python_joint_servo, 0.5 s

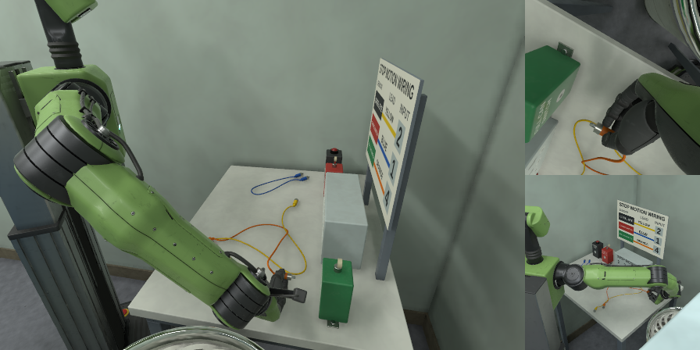R joints -53 100 76 47 -120, 429 -474 927, 62 77 -17, -11 -12 -99, 7, tips 15 36 124, 23 58 125, 6 58 126, -10 43 56. Torso joints 712. Base. Camera 247 -891 1406, 30 84 -45, 94 -34 -2
arm.servo_j([-0.928, 1.746, 1.323, 0.827, -2.089])
arm.gripper.move(0.007)
arm.move_thumb(0.015, 0.036, 0.124)
arm.move_index(0.023, 0.058, 0.125)
arm.move_middle(0.006, 0.058, 0.126)
arm.move_ring(-0.010, 0.043, 0.056)
torso.move(0.712)
base.move(0.000, 0.000, 0.000)

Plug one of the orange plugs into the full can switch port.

arm.servo_j([-0.946, 1.765, 1.318, 0.732, -2.168])
arm.gripper.move(0.000)
arm.move_thumb(0.016, 0.057, 0.116)
arm.move_index(0.022, 0.051, 0.122)
arm.move_middle(0.006, 0.047, 0.120)
torso.move(0.713)
